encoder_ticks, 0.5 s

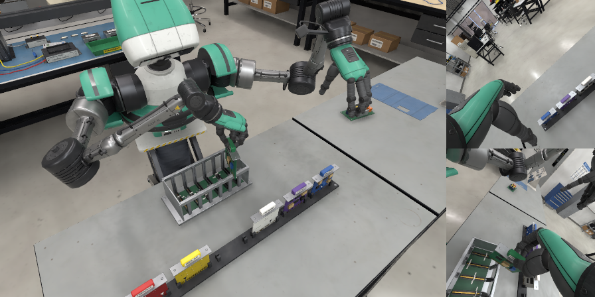R joints 99 22 -67 109 96 -74 4, 369 102 237, 0 0 -100, 10 100 0, 8, tips 15 35 124, 24 58 126, 4 58 125, -10 43 56, -22 42 51. L joints 84 57 -20 100 67 -115 22, 480 361 366, 0 0 -100, -100 0 0, 96, tips 15 12 123, 21 -106 124, 4 -106 125, -13 -107 122, -28 -104 102. Torso joints 221. Camera 911 -172 773, -67 31 -68, 43 90 -2
3174,2303,1281,3288,3136,1203,2089,8,15,35,124,24,58,126,4,58,125,-10,43,56,-22,42,51,3009,2702,1816,3189,2814,737,2295,96,15,12,123,21,-106,124,4,-106,125,-13,-107,122,-28,-104,102,221

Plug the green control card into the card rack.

3162,2242,1292,3282,3179,1191,2005,0,19,69,107,20,40,118,5,41,117,-10,43,56,-21,41,52,3008,2702,1816,3190,2814,737,2295,96,15,12,123,21,-106,124,4,-106,125,-13,-107,122,-28,-104,102,221
